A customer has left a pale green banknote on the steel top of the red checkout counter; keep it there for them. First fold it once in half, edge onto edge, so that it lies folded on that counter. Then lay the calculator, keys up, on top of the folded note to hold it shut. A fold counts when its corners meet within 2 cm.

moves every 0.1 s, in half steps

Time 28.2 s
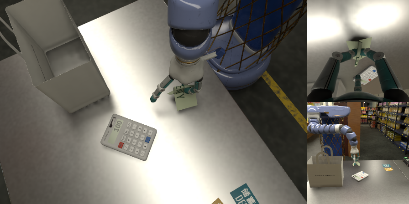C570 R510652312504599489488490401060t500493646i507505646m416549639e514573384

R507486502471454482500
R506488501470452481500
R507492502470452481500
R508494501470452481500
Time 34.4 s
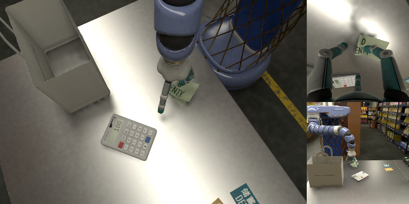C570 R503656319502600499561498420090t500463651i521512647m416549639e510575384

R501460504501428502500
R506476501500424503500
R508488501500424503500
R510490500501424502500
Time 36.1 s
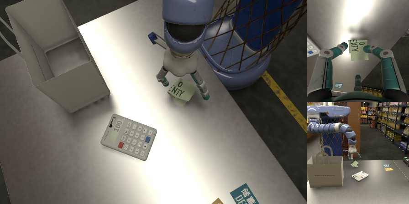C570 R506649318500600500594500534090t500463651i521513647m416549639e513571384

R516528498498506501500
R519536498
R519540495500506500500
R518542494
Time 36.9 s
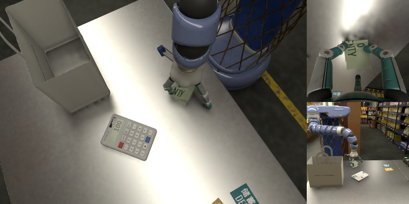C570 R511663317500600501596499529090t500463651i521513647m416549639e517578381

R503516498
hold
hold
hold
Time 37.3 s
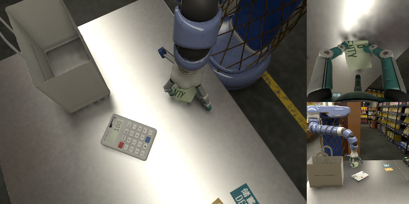C570 R511664316499600500596501529089t500463651i521513647m416549639e517578381

R501506502
hold
hold
hold
R502504503
hold
hold
R501504502
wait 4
R502506503498500501500
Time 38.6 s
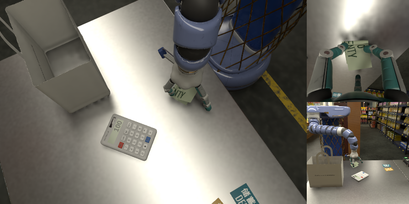C570 R511664316499600500596501529089t500464651i521513647m416549639e517578381

R504510502493500508500
R504510505493498511500
R504508505495498506500
R502508503
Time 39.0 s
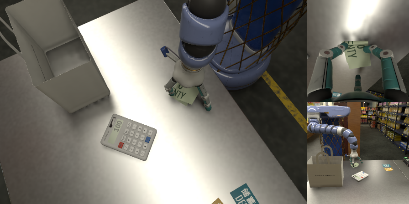C570 R511665316494600496595507529089t500463651i520512646m416549639e519577383

hold
R501508502
hold
R501510502
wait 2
R501510502500502500500
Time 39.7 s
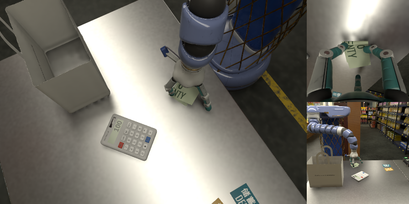C570 R511665316494600496595507529089t500463651i520512646m416549639e519577383

R500508503500504500500
R497510502500508497500
R495508504500510497500
R495510504500512497500
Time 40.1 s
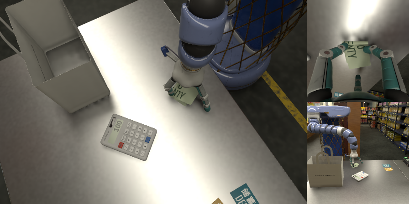C570 R510665316494600496596507526089t500464651i520513646m416549639e519577383

R495510504500510500500
R495510504502510499500
R496508505502508499500
R498508504500506497500
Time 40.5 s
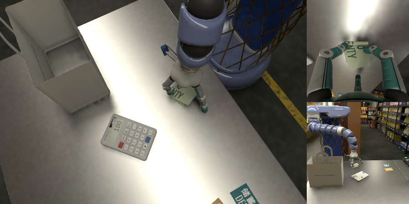C570 R509665317493600497598507520088t500464651i519513646m416549639e519576383

hold
hold
R501498502500500500500
R501496504
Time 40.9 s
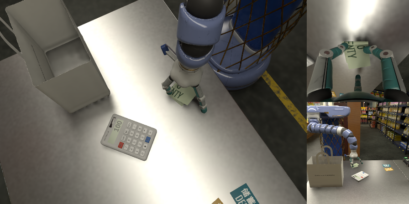C570 R509665317493600496598507519088t500464651i519513646m416549639e519576383

R501488504500498500500
R498482507500492500500
R495478509500484500500
R493480511498476501500
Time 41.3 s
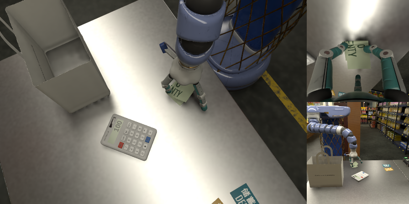C570 R508663318493600496597508523090t500463651i521513647m416549639e518575384

R493484511498474501500
R495488509498478501500
Re488532514
R500496503500494500500
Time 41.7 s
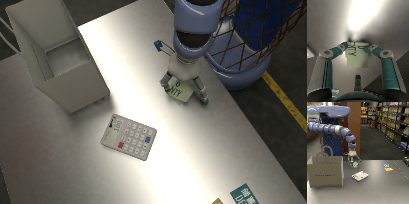C570 R507661319493600494593509535090t500463651i521513647m416549639e516575388

hold
hold
hold
R501498502
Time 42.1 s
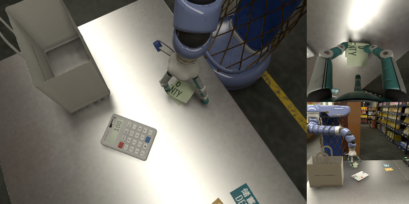C570 R507660319493600494593508536090t500463651i521513647m416549639e516578388

hold
R503494500
R503492498498498501500
R503492498
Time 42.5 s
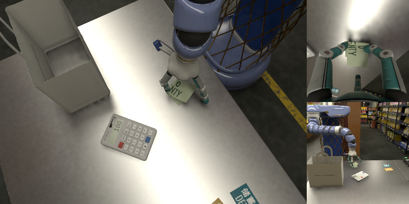C570 R507660319493600494593509537090t500463651i521513647m416549639e516578388

hold
R503498500500500500500
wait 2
R501498502
R497500500e497510500
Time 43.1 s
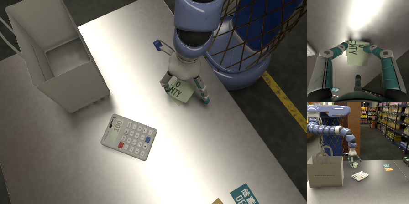C570 R507659319493600494592509537090t500463651i521513647m416549639e516578388

R492504496
R489510493498500501500
R491514492
R495520494
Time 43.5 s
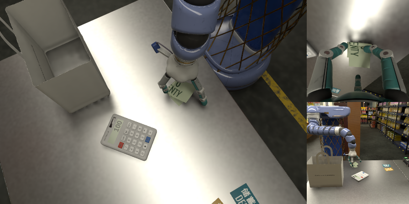C570 R506661317493600493592509537090t500463651i521513647m416549639e516579388

R500522497
R502518499
hold
hold
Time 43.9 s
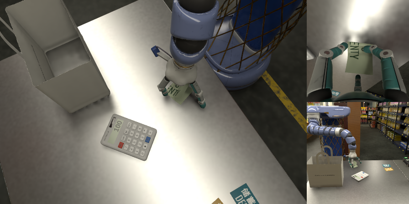C570 R505664317492599493592509537090t500463651i521512647m416549639e516581387

hold
hold
R501500502
R501502502
R501506502
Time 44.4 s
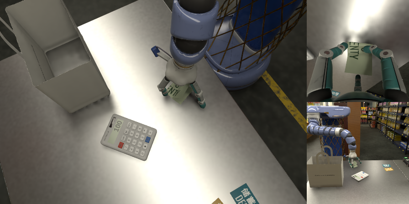C570 R505665317492599493592510537089t500463651i520512646m416549639e516581387

R500508500
hold
R502504499
hold
R503504500
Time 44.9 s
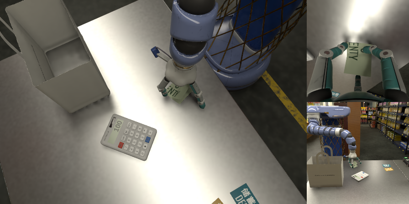C570 R505665317492600494592509537088t500463651i519512645m416549639e516581386

Ri503501502
Ri505501503
Ri508502504
Ri510503504
Ri511503504
R500508500i513504504
Ri514505504
R501508502i514506504
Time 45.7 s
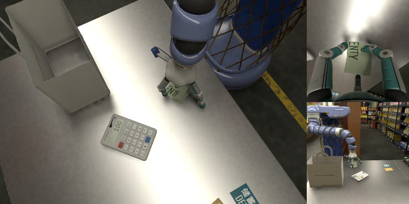C570 R505665317492600494592509537090t500463651i521512646m416549639e516581386

Ri515506504
Ri515507504
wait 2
R500486503i512508504
R498472504500502500500i511508504
R494452502500518497500i506507502
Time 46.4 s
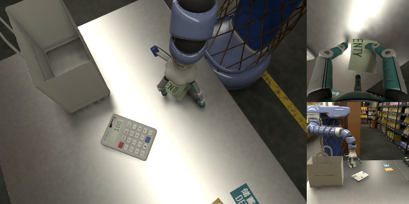C570 R505663317492600494593509537098t500463651i531518650m416549639e515580387

R491440502502538493500i493497498
R488444501504544492500i490494497
R493466501504530495500i491494497
R497486500i495496498
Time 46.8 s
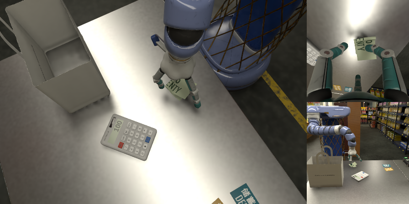C570 R503654317495600496598505516092t500463651i524514648m416549639e514577385

hold
hold
R497478500502518496500
R492460499504534495500
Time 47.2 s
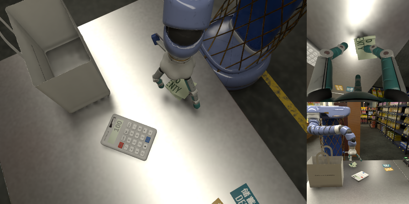C570 R503653317496600497599504513090t500463651i522513647m416549639e514577385

R489454499504542492500
R493464498505536494500e488446481
R496476498504524495500
hold
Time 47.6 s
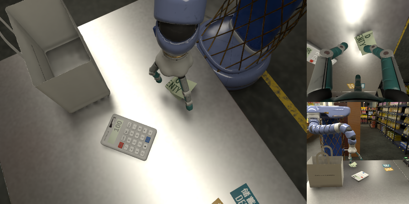C570 R501647317500600500600500491090t500463651i522513647m416549639e512571382

R500492500
hold
hold
R491498489492510503500t500488496i521512500m541476508
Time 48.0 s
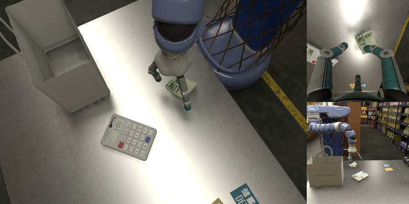C570 R501646316500600500599500489090t500462651i522513647m417548640e511569381

R479496473482520506500t500476496i531518500m531482508
R462492454469534509500t500465496i538522499m512493503e484510525
R449490441460544511500t500467498i530517500m485508499e484514528
R439484431453550508500t500478499i522513499e479518532
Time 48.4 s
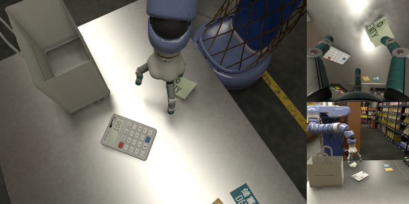C570 R494645308493598484595502469135t500423647i563537648m433538647e510570384

R436484428449552507500t500491500
R432490429447552503500t500497500
R432496429444552500500
R433502430442548497500t500500499
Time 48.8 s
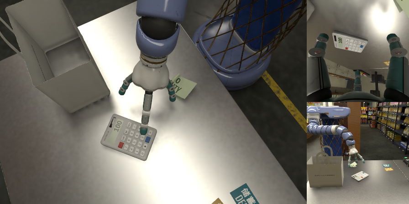C570 R482643294482589459581489442142t500417647i571541647m429541646e507575388

R433502433442546494500t500501500e480566523
R440498443449538494500
R456498456459528494500
R473500475475516497500
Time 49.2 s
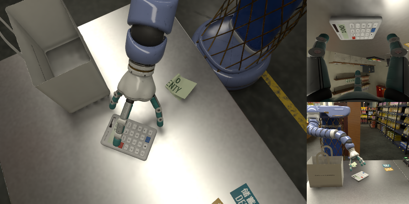C570 R472643284475577441566469432142t500418647i571541647m429541646e504584390

hold
R496496498494504502500
R500498500
hold
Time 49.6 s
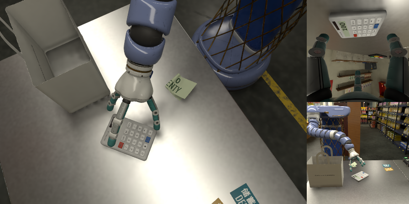C570 R470643283473574439565467431142t500418647i571541647m429541646e504587391

hold
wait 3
R503498498
hold
hold
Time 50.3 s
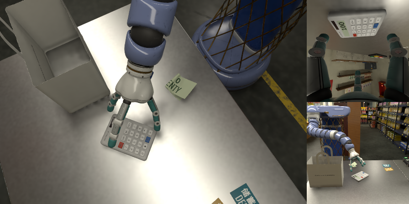C570 R471643283473574439565467431142t500418647i571541647m429541646e504587391

hold
hold
Rt500485492i513507492
Rt500479487i515508491
Ri514508490
